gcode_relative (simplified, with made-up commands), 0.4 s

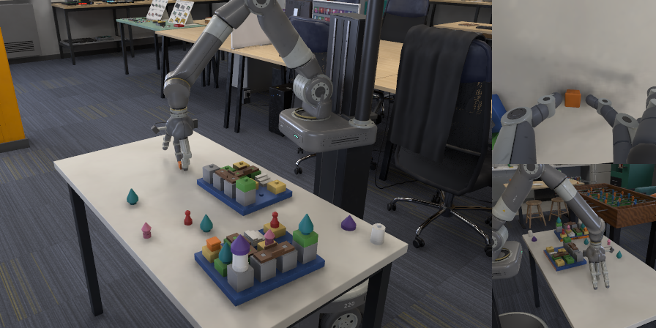R 558 -45 28, 0 0 -100, 7 -100 0, 42, tips 0 -34 176, 30 125 157, 0 32 178, -30 124 157. Base. Camera 854 1399 684, -32 -85 -42, -94 35 0

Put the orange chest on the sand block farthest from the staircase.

G91 G1 X-0.1 Y-0.4 Z-1.4 A0.0 B0.0 C0.0 S32.3
M100 (thumb) 0.0 5.8 0.1
M100 (middle) 0.0 -6.1 0.1
